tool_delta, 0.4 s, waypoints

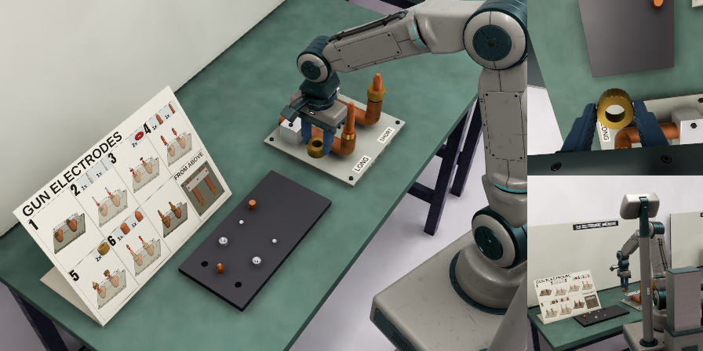R 84 984 963, 0 100 0, -78 0 63, 41. Camera 1979, -2 75 66, 100 3 0

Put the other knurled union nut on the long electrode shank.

R413504450500500408490
